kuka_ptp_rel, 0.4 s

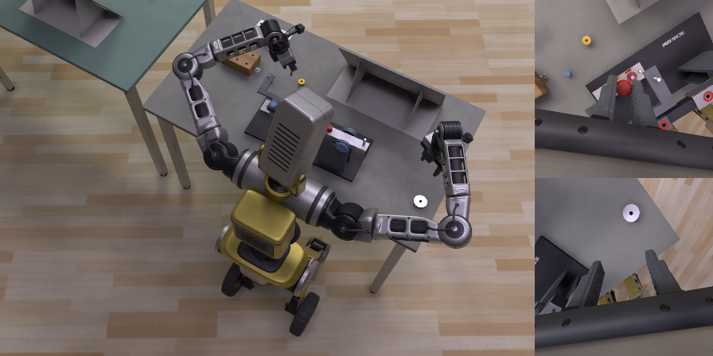R joints 144 69 -126 105 -69 100 62, 379 -360 275, 0 0 -100, -50 -87 0, 54. L joints 122 52 -104 96 -69 79 1, 494 211 299, 27 -25 -93, -68 -73 1, 18. Torso joints 359. Base. Camera -574 -327 1826, 38 23 -90, 50 -86 -1

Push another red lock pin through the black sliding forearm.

R: PTP_REL {A1 -0.04, A2 -0.03, A3 -0.01, A4 0.00, A5 -0.01, A6 -0.05, A7 0.02}
L: PTP_REL {A1 3.99, A2 -2.20, A3 3.87, A4 9.68, A5 6.00, A6 0.10, A7 2.55}
L: GRIP(0.4)
